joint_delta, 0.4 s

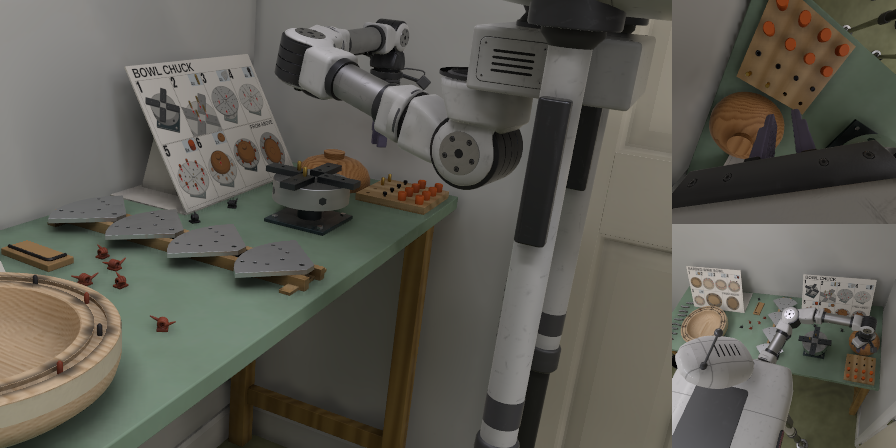R joints 10 102 88 86 78 93 39, 579 -452 126, 0 1 -100, -71 71 0, 22. Torso joints 605. Base. Camera -36 1031 468, 41 -86 -32, -89 -45 8

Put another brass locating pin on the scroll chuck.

R557451549451546452501500 B500500500
